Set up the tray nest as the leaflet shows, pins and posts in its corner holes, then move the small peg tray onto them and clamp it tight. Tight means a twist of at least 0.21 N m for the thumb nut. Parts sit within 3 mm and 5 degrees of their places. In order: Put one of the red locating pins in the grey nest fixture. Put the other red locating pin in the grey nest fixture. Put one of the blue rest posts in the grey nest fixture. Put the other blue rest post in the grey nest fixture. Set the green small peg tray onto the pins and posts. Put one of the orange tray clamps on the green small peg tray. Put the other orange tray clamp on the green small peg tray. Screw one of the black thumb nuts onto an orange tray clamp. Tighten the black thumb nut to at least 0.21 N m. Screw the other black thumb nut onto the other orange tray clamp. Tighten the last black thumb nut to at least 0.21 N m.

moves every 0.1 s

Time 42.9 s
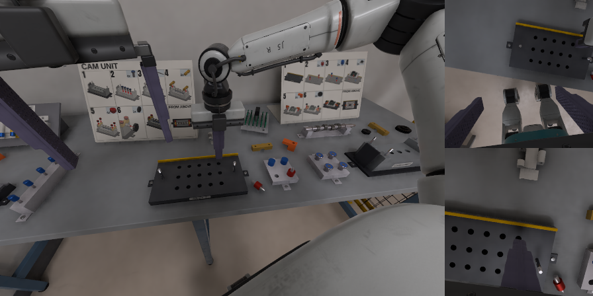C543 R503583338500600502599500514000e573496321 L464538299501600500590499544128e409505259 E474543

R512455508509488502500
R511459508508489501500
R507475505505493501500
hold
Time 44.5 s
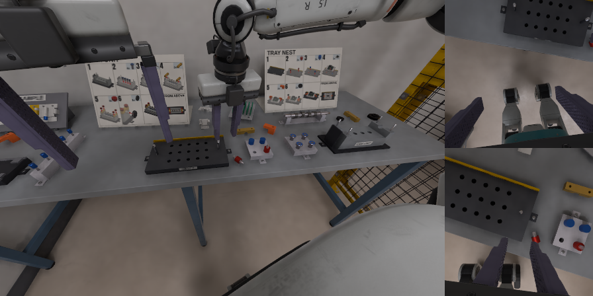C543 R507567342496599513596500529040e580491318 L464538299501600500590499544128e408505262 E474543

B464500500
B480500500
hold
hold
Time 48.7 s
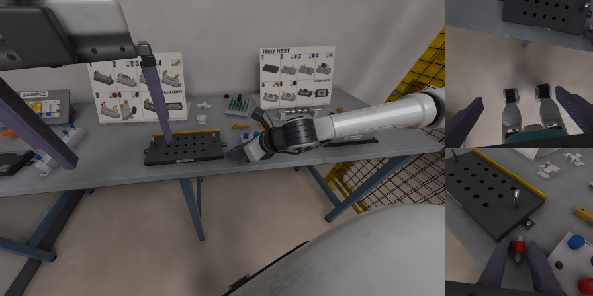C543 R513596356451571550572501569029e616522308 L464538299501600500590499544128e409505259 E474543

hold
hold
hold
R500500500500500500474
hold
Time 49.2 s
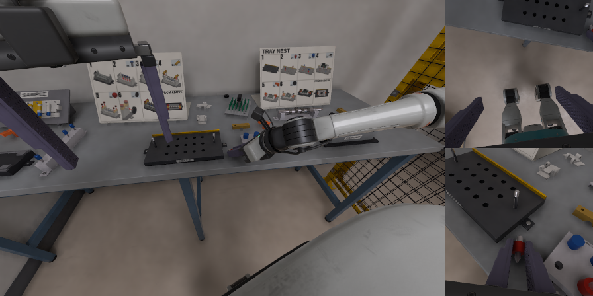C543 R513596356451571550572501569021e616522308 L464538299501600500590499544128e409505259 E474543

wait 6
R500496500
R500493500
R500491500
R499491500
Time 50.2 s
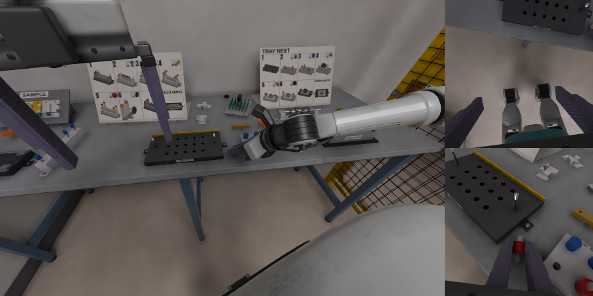C543 R514594356451571550572501569021e616521307 L464538299501600500590499544128e409505259 E474543

R499491500
R499491500
R500491500
R500492500
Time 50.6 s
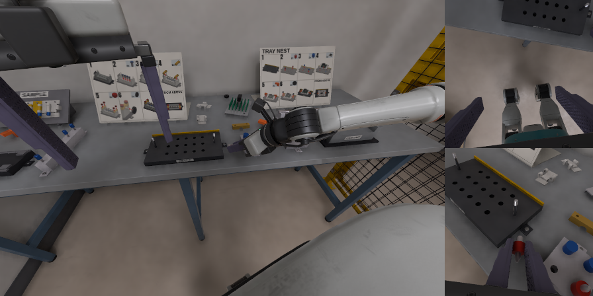C543 R513590356451571550572501569021e617520306 L464538299501600500590499544128e409505259 E474543

R500495500
R500498500
hold
hold
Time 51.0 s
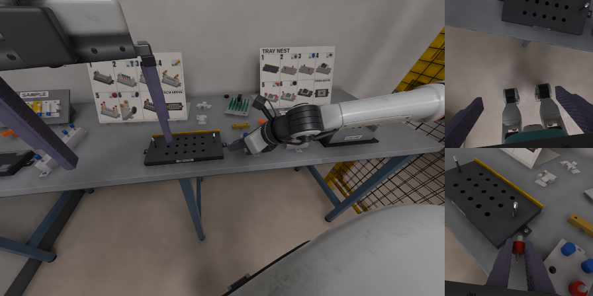C543 R513589356451571550572501569021e617520306 L464538299501600500590499544128e409505259 E474543

R501487501
R502475502
R502470502
R502470502
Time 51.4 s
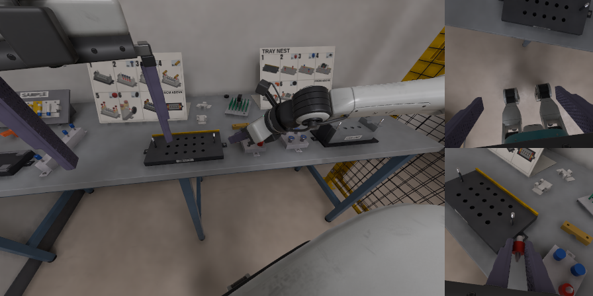C543 R514579357451571550572501569021e619518304 L464538299501600500590499544128e409505259 E474543

R501470503
R502470503
R502470503
R502472503
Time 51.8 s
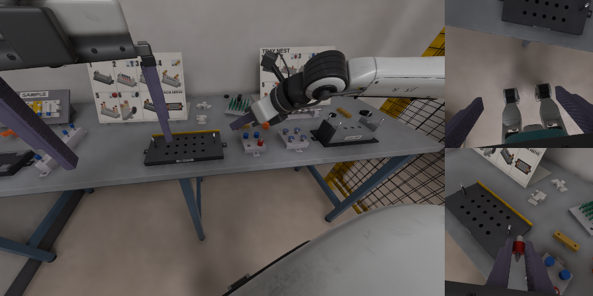C543 R515565358451571550572501569021e620515301 L464538299501600500590499544128e409505259 E474543

R501483502
hold
R500499500
hold
R500500500500501500500
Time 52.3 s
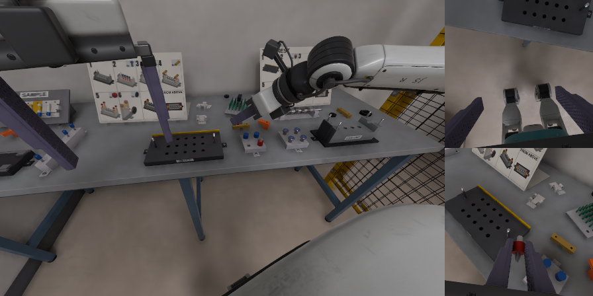C543 R515562358451571550572501569021e620514301 L464538299501600500590499544128e409505259 E474543

R501501501497505500500
R501502503493510499500
R501502503491513498500
R501502503491513498500
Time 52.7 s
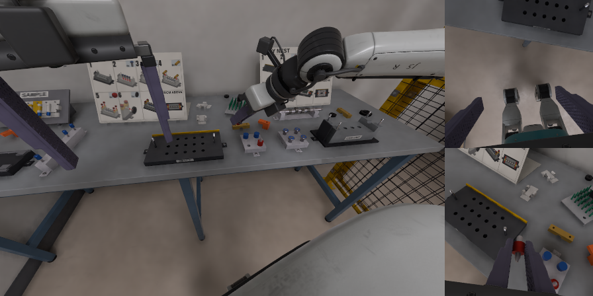C543 R516564359460577549582506557021e615507303 L464538299501600500590499544128e409505259 E474543

R502502503491512499500
R502502503491512499500
R501501503491512498500
R501501503492513498500
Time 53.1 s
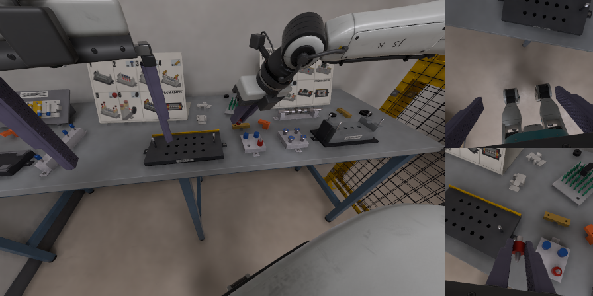C543 R517564360471585544591511540021e608499305 L464538299501600500590499544128e409505259 E474543

R501501503492513499500e484490507
R502502502491512499500
R502502502491512498500
R501501502491513498500
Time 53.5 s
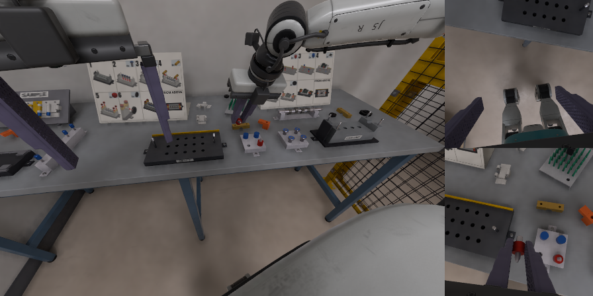C543 R518565361481591537597512520021e600495308 L464538299501600500590499544128e409505259 E474543

R501501502491513499500
R501501502491512499500
R501501502491512499500
R501501502492512498500
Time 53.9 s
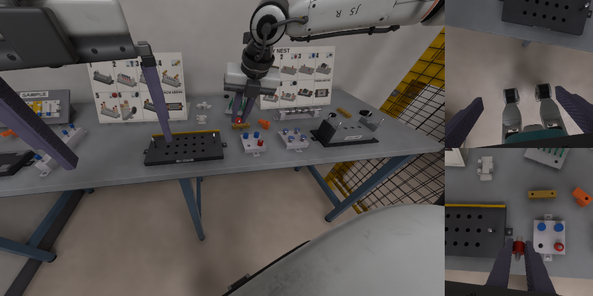C543 R518566361489596527599512499021e593492311 L464538299501600500590499544128e409505259 E474543

R501501501492513498500
R501501501491513499500
R501501502491512499500
R501501502491512498500
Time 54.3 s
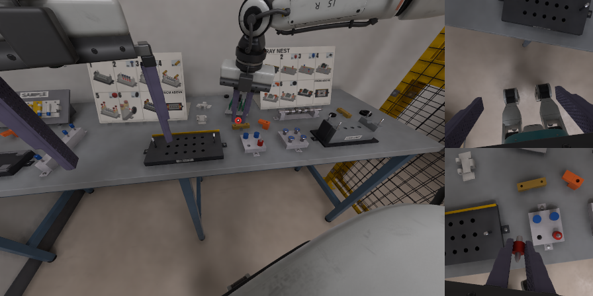C543 R519567361495599515597508479021e586490313 L464538299501600500590499544128e409505259 E474543

R500500501492512498500e486506510
R500500500492513498500e489511512
R501501501491513499500
R499501501491512500500
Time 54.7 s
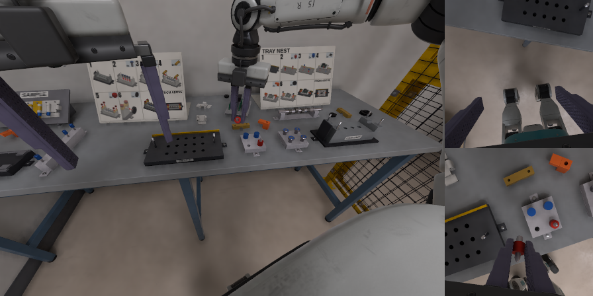C543 R519567361499600502592501460021e581493317 L464538299501600500590499544128e409505259 E474543

R493503503492512503500
R488504504493512506500
R485505505494511508500
R484505505494511509500
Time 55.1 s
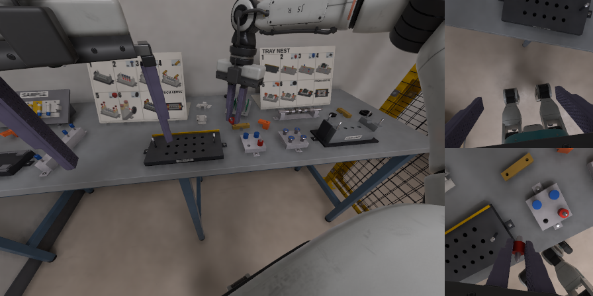C543 R513569362490599492583504444021e577496320 L464538299501600500590499544128e409505259 E474543

R484504505494512509500
R485504505494512509500
R485504505494511509500
R485504504493511509500
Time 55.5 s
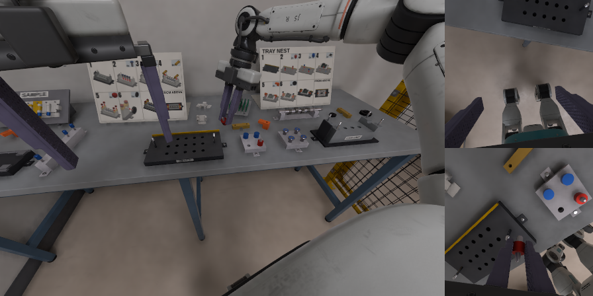C543 R506571364475596485571508430021e576500323 L464538299501600500590499544128e409505259 E474543

R484504505493511508500
R485504505494512508500
R485504505494512509500
R485503506494511509500
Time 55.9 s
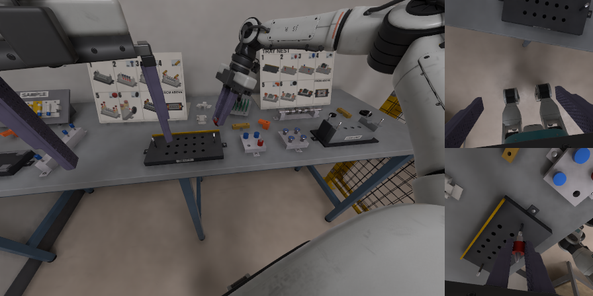C543 R499573366460590482556508418021e577505325 L464538299501600500590499544128e409505259 E474543

R485503507494511509500
R484504506493512509500
R485503506493512509500
R485503506494511508500
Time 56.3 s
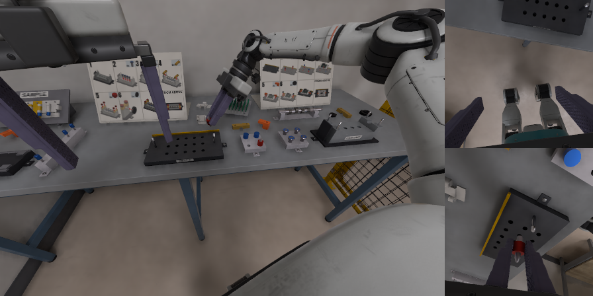C543 R492574368446582481540505409021e577509326 L464538299501600500590499544128e409505259 E474543

R485503506494511508500
R485502506494512509500
R485503507493512509500
R486504507494510508500e499504501
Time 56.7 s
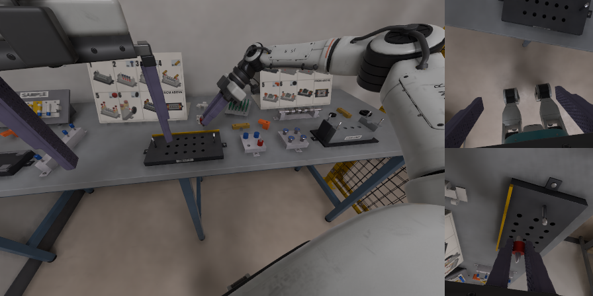C543 R485575371433573484524500403021e579513327 L464538299501600500590499544128e409505259 E474543

R491510505496506505500e497499500
R497514501
R500518499e496499501
R501517500
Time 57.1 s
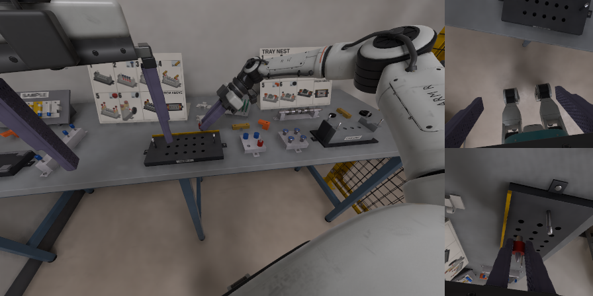C543 R483582371430570484520498402021e577514328 L464538299501600500590499544128e409506259 E474543

R500510500
hold
hold
R500499500500501500500
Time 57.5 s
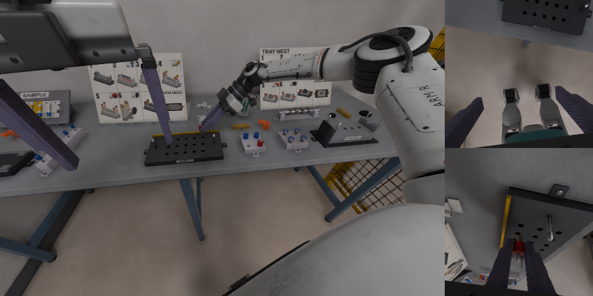C543 R483584372431570485520498402021e576514328 L464539299501600500590499544128e409506259 E474543

hold
R501500500500500500500
hold
R500503500
R500507500
